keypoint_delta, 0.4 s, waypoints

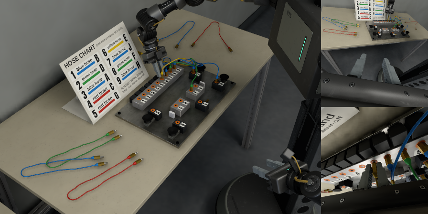R 16 1161 1529, 32 86 -38, 76 0 64, 13. L 311 903 750, -44 50 75, 86 0 50, 40. Base. Camera 1232, 1 67 74, 100 -1 0

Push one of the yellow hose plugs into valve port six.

R500514500510500508490500491 L499500500500500501500500501 B500500500
